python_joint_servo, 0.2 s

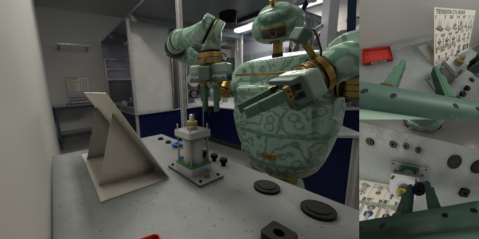R joints 138 18 -105 98 -88 99 -154, 461 -40 1056, 1 1 -100, -29 96 1, 24. L joints 89 60 -64 128 82 -52 -139, 537 117 1071, 61 -66 -43, -74 -68 0, 56. Torso joints 235. Base. Camera 893 317 1125, -64 -74 -18, -75 66 -5
right.servo_j([2.402, 0.313, -1.833, 1.708, -1.543, 1.733, -2.681])
right.gripper.move(0.024)
left.servo_j([1.547, 1.052, -1.114, 2.239, 1.426, -0.911, -2.426])
left.gripper.move(0.056)
torso.move(0.235)
base.move(0.000, 0.000, 0.000)

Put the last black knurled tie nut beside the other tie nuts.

right.servo_j([2.412, 0.263, -1.778, 1.774, -1.519, 1.717, -2.334])
right.gripper.move(0.000)
left.servo_j([1.547, 1.052, -1.114, 2.238, 1.427, -0.911, -2.427])
